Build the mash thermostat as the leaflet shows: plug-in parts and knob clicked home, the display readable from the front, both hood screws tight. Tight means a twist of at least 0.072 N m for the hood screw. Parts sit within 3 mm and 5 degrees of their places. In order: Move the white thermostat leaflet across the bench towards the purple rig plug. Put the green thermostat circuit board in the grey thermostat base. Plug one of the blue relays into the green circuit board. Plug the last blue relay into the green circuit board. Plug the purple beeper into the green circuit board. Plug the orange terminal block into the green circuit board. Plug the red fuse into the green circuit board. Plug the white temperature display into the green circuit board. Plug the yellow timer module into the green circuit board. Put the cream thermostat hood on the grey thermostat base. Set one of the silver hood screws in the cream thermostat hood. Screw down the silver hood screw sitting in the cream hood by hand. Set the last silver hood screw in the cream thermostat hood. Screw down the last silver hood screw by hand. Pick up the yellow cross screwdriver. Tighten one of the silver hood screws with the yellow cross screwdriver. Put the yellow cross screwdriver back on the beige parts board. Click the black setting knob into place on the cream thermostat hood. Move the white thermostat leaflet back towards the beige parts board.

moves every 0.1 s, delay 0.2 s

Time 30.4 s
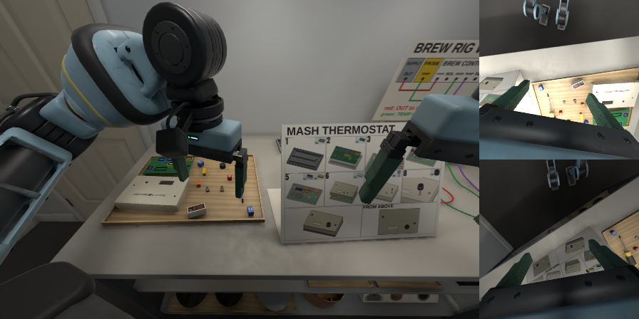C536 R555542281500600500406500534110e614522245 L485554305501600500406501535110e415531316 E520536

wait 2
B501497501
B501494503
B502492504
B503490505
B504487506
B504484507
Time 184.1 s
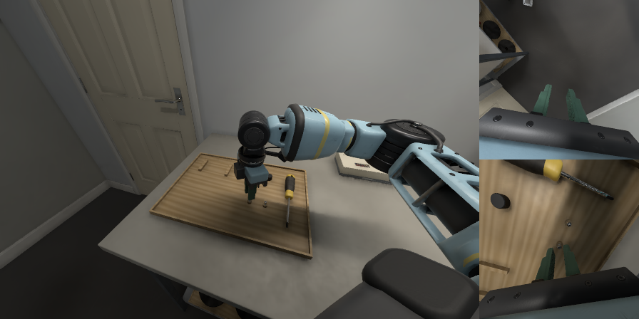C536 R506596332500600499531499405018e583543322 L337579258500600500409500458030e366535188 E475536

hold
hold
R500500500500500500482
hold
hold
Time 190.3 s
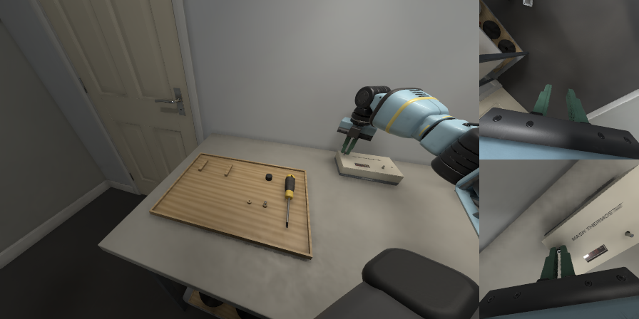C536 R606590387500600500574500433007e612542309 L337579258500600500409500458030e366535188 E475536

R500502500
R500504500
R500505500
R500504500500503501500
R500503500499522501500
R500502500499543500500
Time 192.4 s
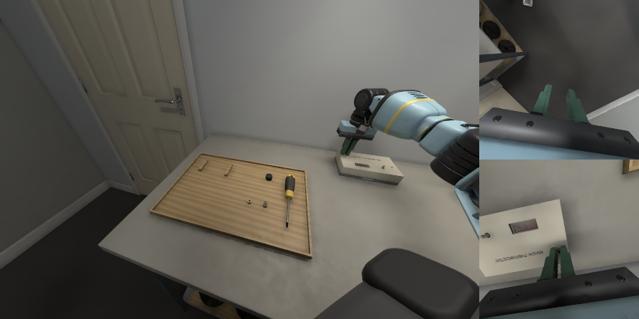C536 R606592387500600500411500545007e612543309 L337579258500600500409500458030e366535188 E475536

R500501500499555501500
R500501500499555501500e500498501
R500501500499555500500
R500501500499556500500
R500501499499555501500
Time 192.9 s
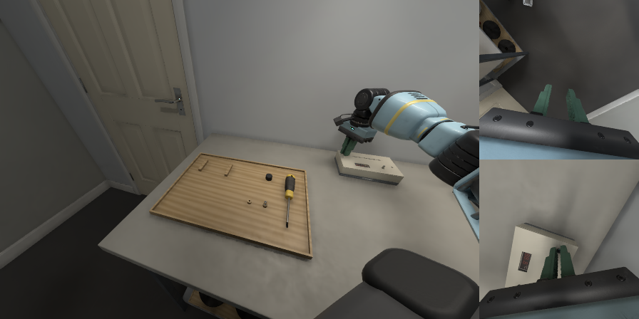C536 R606592387499600501492499600007e612543309 L337579258500600500409500458030e366535188 E475536

R500501499499555501500
R500501500499552501500e500498500
R500501500499533500500
R500501500499512500500
hold
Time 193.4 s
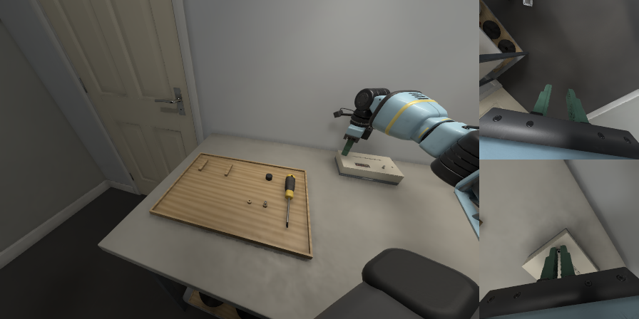C536 R606592387500600501577500563007e612543309 L337579258500600500409500458030e366535188 E475536

hold
R500500499500478500514
R500500499501455500507
R501499500501446500500
R500499501501446499500
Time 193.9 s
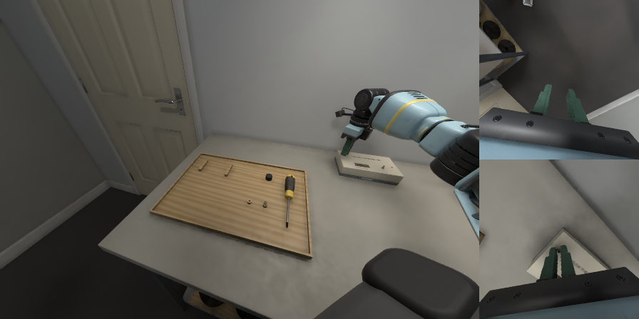C536 R606592387500600500573500569015e612543309 L337579258500600500409500458030e366535188 E475536

R499500501501446499500e499496502
R500500500501446499500
R501499500501446500500
R500500500500446500500
R500500500500446499500
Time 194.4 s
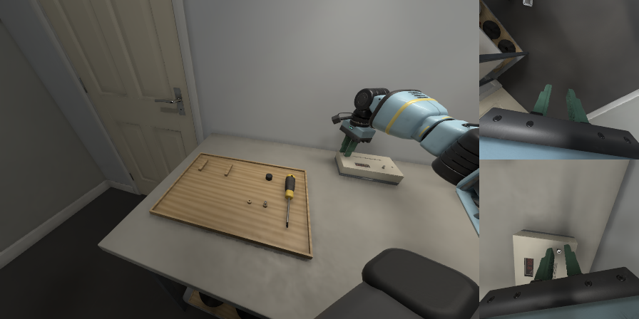C536 R606592387500600501482499598014e612542309 L337579257500600500409500458030e366535188 E475536

R500500500501446499500
R500500499501446500500
R500500500501446500500e500498501
R500500500501446499500
R499500500501446499500
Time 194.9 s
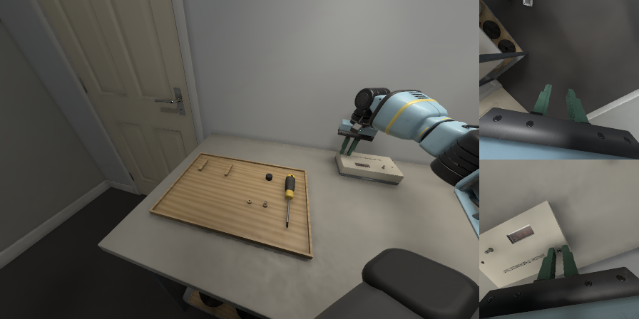C536 R606592386499600500404499528014e612543309 L337579258500600500409500458030e366535188 E475536

R500501500500446499500
R500500500500446500500e498498502
R500500500501446500500
R501500500501446500500
R500500500501446499500
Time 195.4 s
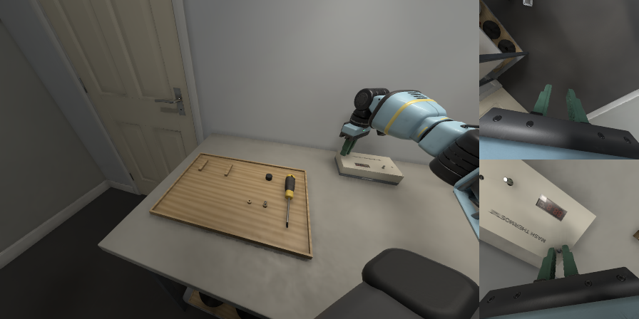C536 R606592387500600500418500443014e611543309 L337579257500600500409500458030e366535188 E475536

R499500500501446499500
R500500500501446499500e501497499
R501500500501450500500
R501500500501469500500
R500501500500492500486
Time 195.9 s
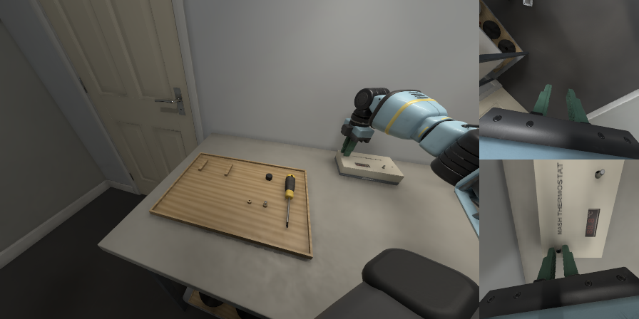C536 R606592387500600500514500401014e612542309 L337579258500600500409500458030e366535188 E475536

R499500500500520500500
R500499500499542500500
R500499500499553501500
R500499500499554501500e500497499
R500499500499554501500
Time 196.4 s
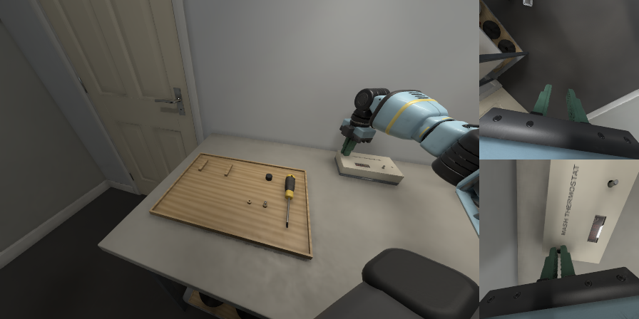C536 R606592387500600500492500400007e612543309 L337579258500600500409500458030e366535188 E475536

R500499500499554500500
R500499500499554500500
R500499500499555501500
R500499500499554501500
R500499500499554501500
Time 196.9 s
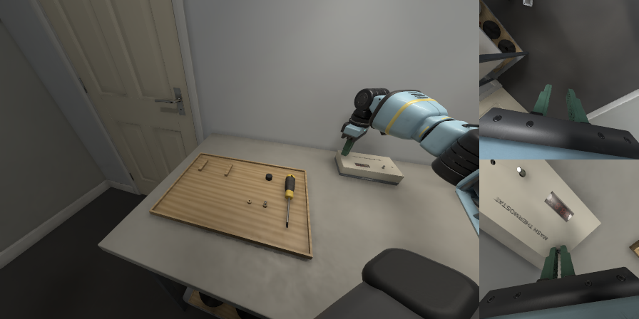C536 R606592387500600500411500453007e612543309 L337579258500600500409500458030e366535188 E475536

R500499500499554501500e500497500
R500499500499554501500
R501499500500554500500
R501499500500553500500
R501499500499554501500
